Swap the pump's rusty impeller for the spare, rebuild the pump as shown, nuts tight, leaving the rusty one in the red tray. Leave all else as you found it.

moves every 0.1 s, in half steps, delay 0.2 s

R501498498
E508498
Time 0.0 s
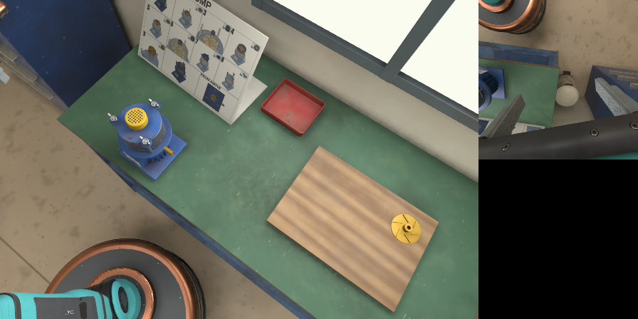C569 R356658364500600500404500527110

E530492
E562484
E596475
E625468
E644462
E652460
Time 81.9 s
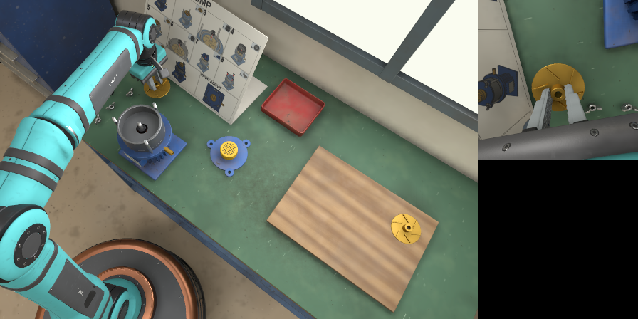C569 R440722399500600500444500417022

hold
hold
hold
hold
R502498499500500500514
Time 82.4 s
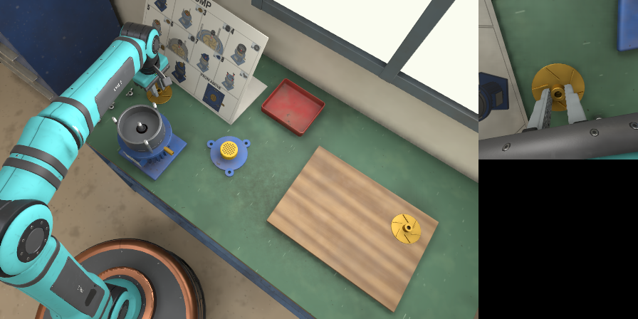C569 R439727399500600500445500417022

R502498499500500500509
hold
R499498498
R499484498
R499460498
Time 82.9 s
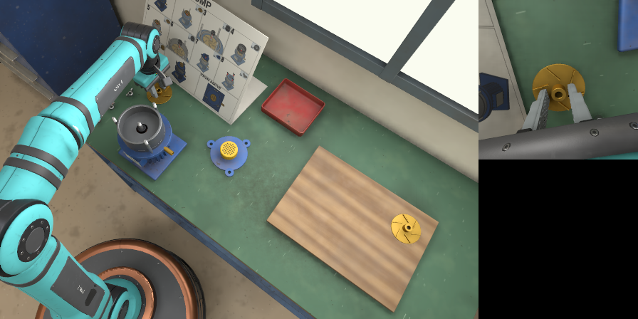C569 R440728399500600500445500417031

R498428494
R498398487
R496380476500502500500
R495374460
R492378445500502500494
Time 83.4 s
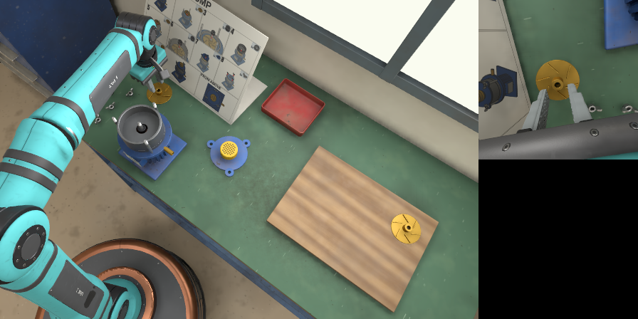C569 R439716399500600500445500417031

R491386426500502500500
R488400411
R485414396
R482428386500502500500
R484440378
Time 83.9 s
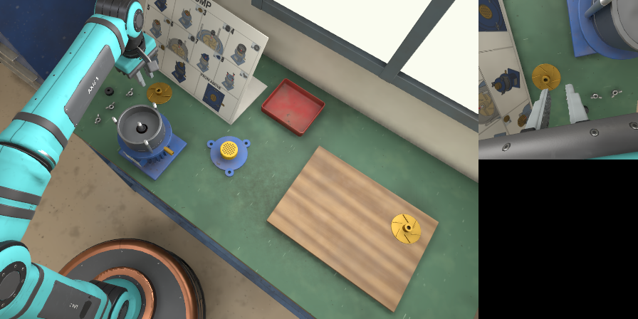C569 R438694386500600501443501418025

R483452373
R482462369498502501500
R482472366
R482478366498504501500
R483486375
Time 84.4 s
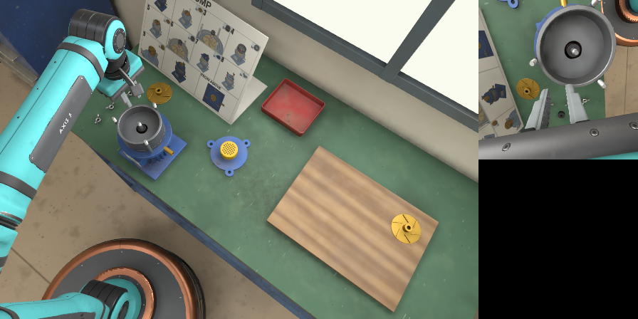C569 R434683359500600501442501418025

R484492391
R489496419
R493496453
hold
hold
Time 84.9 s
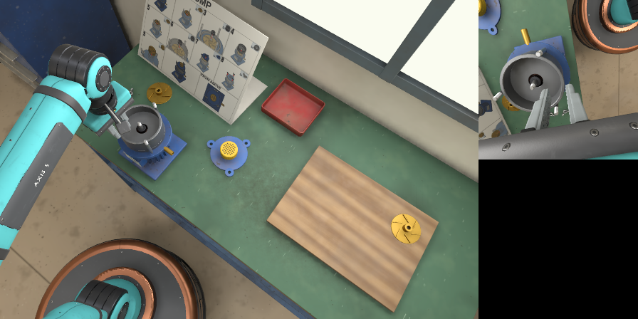C569 R431681339500600501441500419025

R499498496
hold
hold
hold
R499528498
R499554498
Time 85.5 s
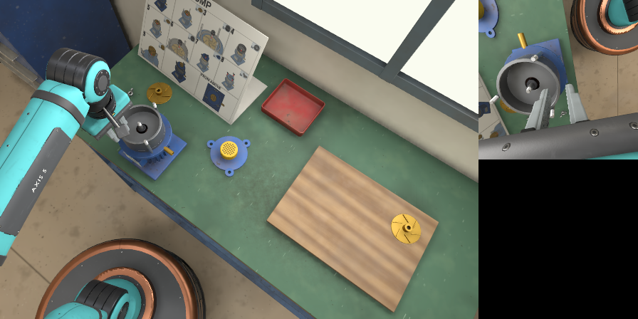C569 R431681338500600500441500419025

R500570497
R500564497
R500544497
R499524498
hold
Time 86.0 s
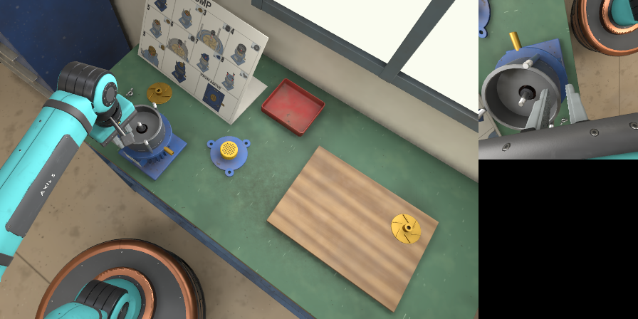C569 R431691338500600500441500419025

hold
hold
R500498497502500499476
hold
hold
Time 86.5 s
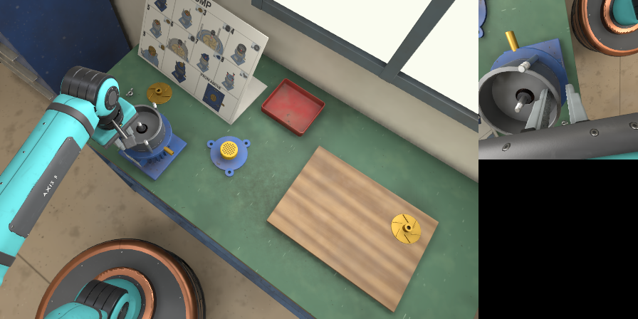C569 R431694338500600500441500419010

hold
R499488498
R499472498
R499450498
R499430498
R499416498
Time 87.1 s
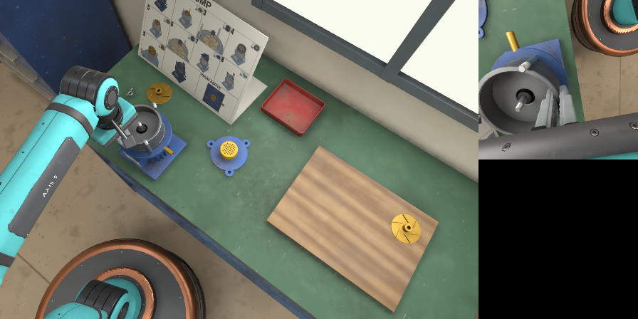C569 R431692338500600500441500419007

R500410500
R500424497500500500500
R500450497
hold
hold
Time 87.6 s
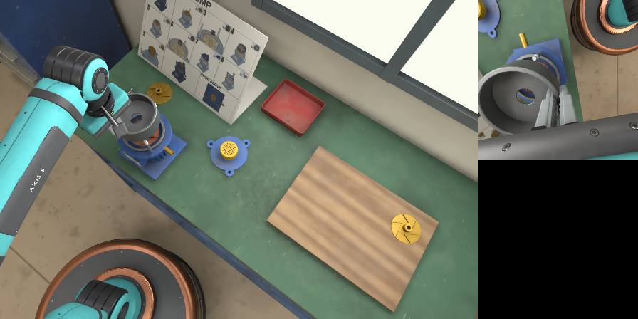C569 R431677338500600500441500419007

hold
hold
R534496495502504499500
R570496494502508499500
R609498490502514499500
R632502489502516499500
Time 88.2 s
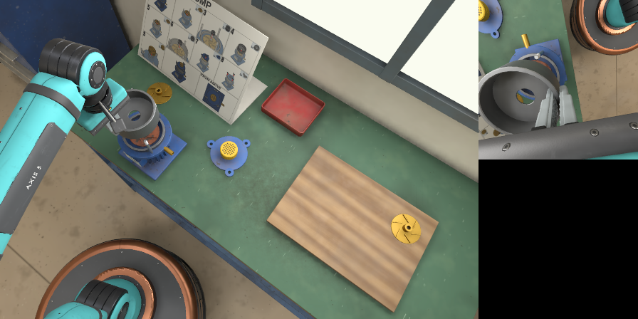C569 R434675338500600500440500420007

R644506486500518497500
R649508486500518497500
R650512487500518497500
R649516486500518497500
R649522485500518497500
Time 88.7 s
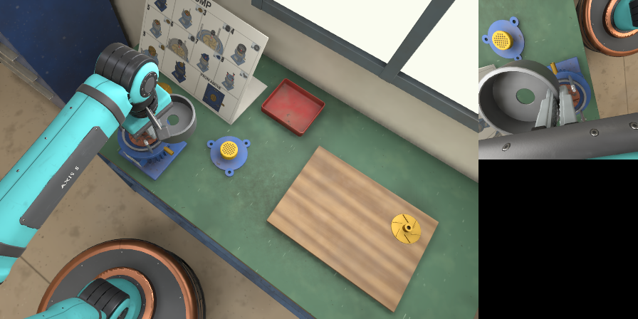C569 R460676336499600501432500427007

R647528485500518497500
R645536486500518497500
R644544486500518497500
R639554487500518497500
R631564487500518497500
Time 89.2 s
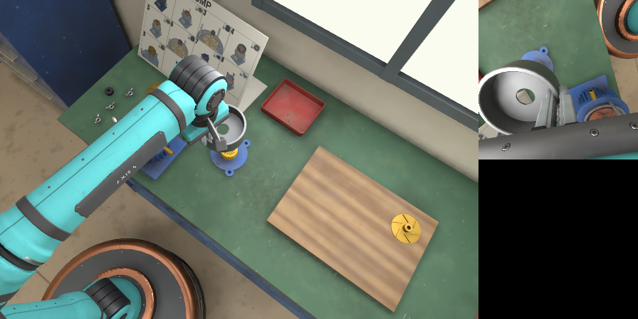C569 R490682333499600500423500436007

R621580490500518497500
R609594490501518498500
R591610492501518498500
R572622492501516498500
R545626495499514497500
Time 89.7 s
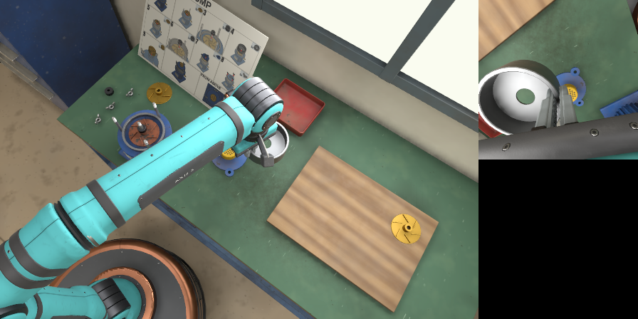C569 R513695332499600500416499446007

R525618496502512497500
R510594499
R501564498501504498500
R498532499
hold
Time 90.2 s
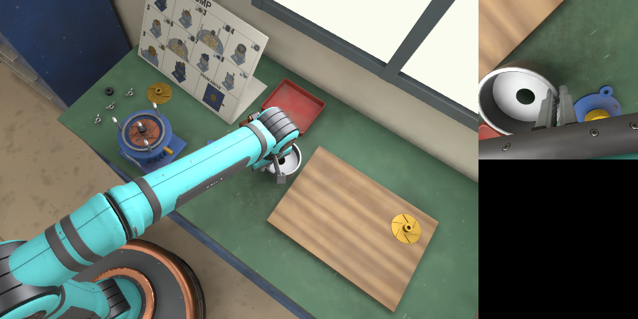C569 R523720331500600500411500454007

R498502499
hold
hold
hold
R498498499500500500518
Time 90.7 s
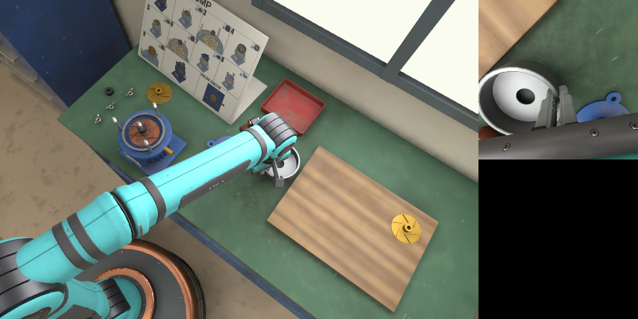C569 R523724331500600500411500455007

hold
hold
hold
R498484499
R498458499
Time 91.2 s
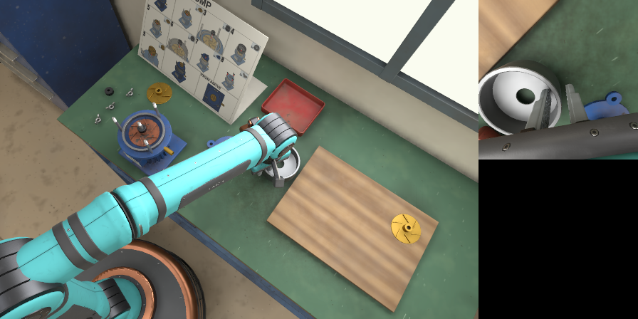C569 R523724331500600500411500454025

R486430502
R463408506501502498500
R433404513
R408410518
R390424523500502500508
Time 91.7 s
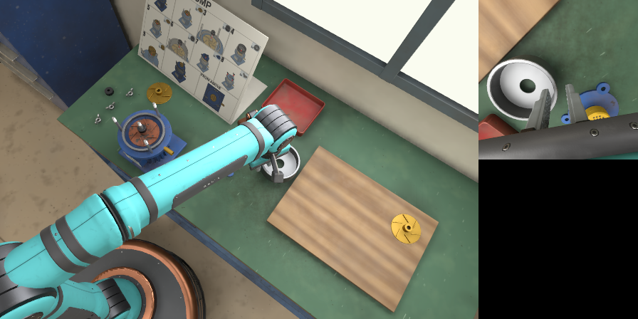C569 R519712332500600500411500455025

R380434525
R376440525
R372444524499502502500
R371448526
R370452525499504502500
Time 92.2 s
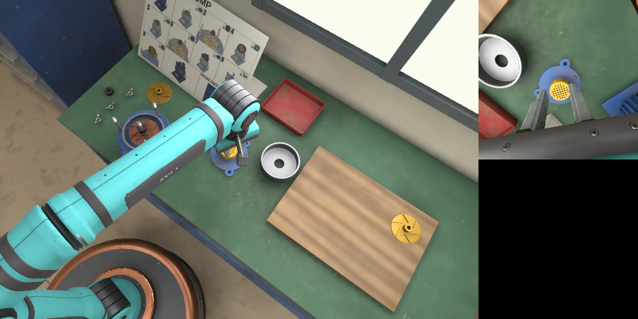C569 R499700336501600500410501456033

R369454527
R370456526
R370458527502502501500
R368458527
R368460527502502501500
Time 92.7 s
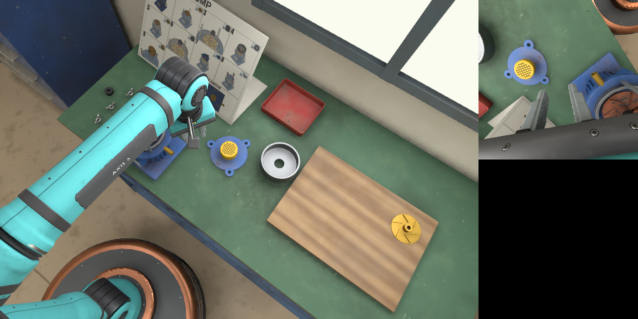C569 R470690342501600500409500458033

R367462526
R376464524501502503500
R392470523
R422478517501502503500
R455486508
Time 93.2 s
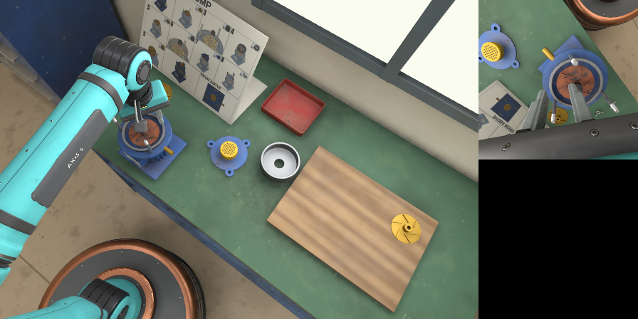C569 R447683347501600500409501459033

hold
R494496499
hold
R498498499500500500500
R498502499
R498520499
R498544499
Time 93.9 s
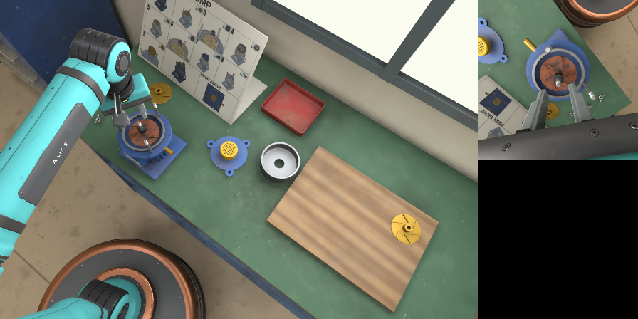C569 R439681349500600500409500459033

R499562497
R499568497
R501560498
R501548498
R499532497
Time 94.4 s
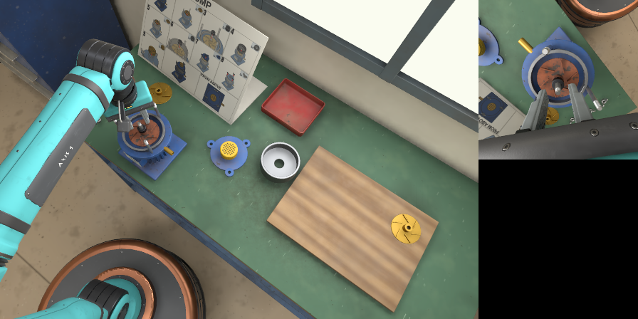C569 R439689349500600500409500459033

hold
hold
hold
R501500498500500500468
hold
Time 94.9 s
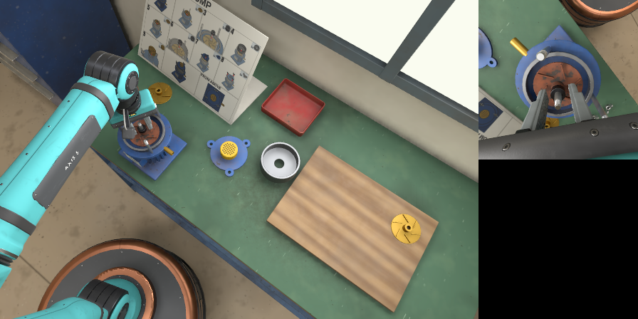C569 R439696349500600500409500459033

hold
hold
R498496499
R498484499
R498468499
R499448497
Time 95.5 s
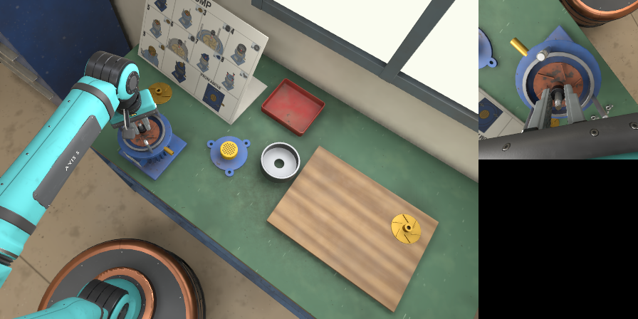C569 R439696349500600500409500459020

R499434497
R499426497
R501426498
R499446497
hold
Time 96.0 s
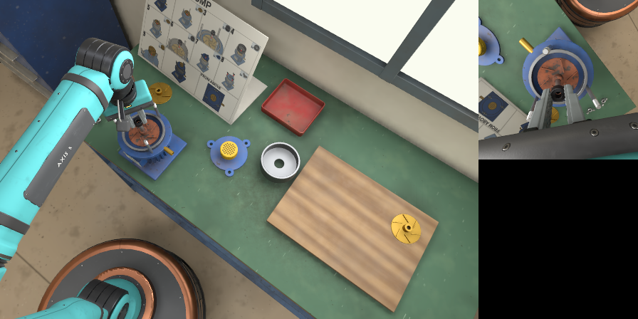C569 R439685349500600500409500459020

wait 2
R501496498
hold
R485498509
R457500529
R425502550
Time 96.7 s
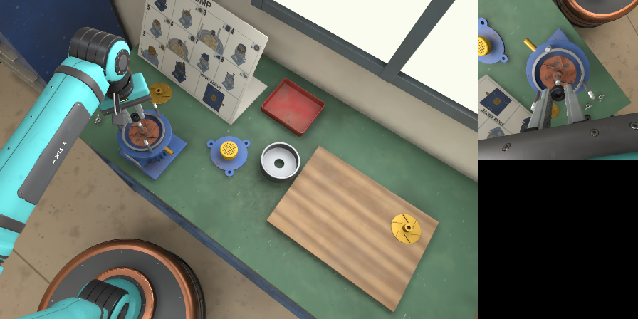C569 R439680349500600500409500459020

R400506567
R387512577
R380518582
R377528583502498501500
R378538582
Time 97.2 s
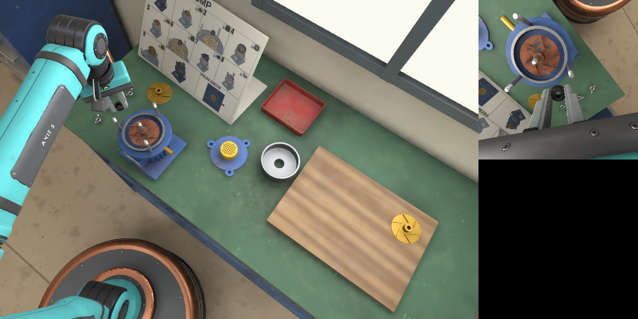C569 R423682361501600500409501459020

R383552579
R389564575501498503500
R399580568
R411596560
R426614550
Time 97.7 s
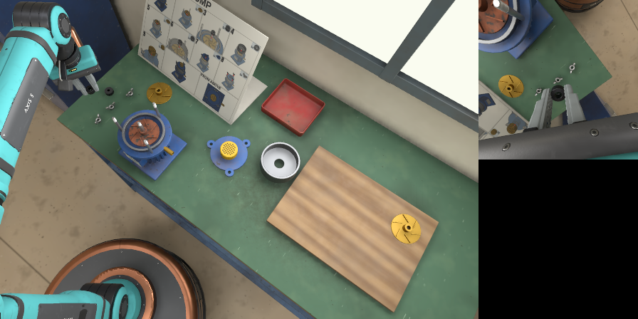C569 R400691377501600500409501458020

R442628539
R460632525
R475630515502498501500
R489610506
R497582501
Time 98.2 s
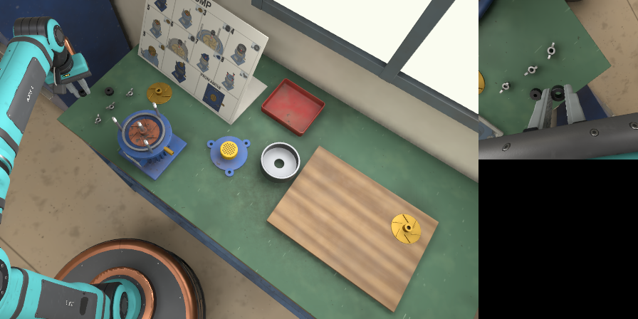C569 R387715386500600500409500458020

R499550497500500500500
hold
R501506498
hold
hold
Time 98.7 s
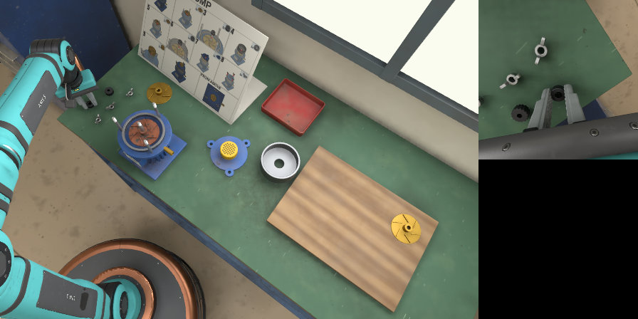C569 R386729387500600500410500457020

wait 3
R503496499
hold
hold
R501498498
hold
hold
R501498498500500500515
R501498498500500500509
hold
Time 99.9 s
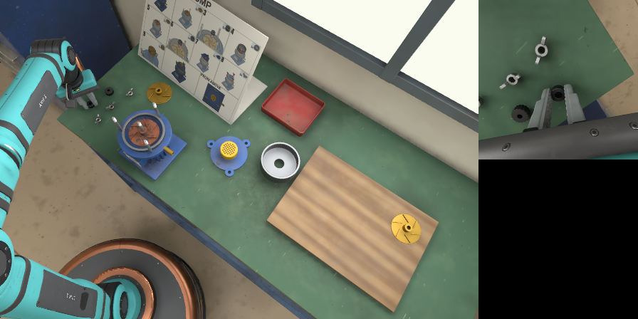C569 R386729387500600500410500457020

hold
R502482496
R502456496
R505422494
R511392490
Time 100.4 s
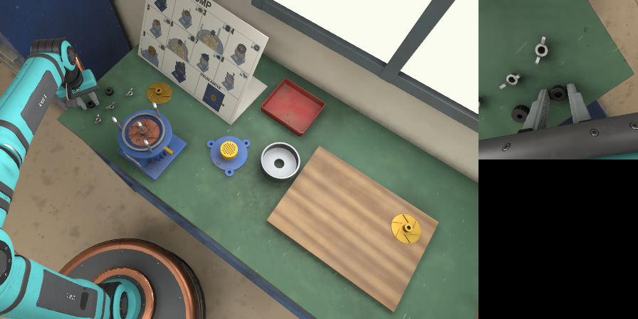C569 R386728387500600500410500457029

R523376484500500500504
R536370475500502500500
R551374462
R565382451
R578394441
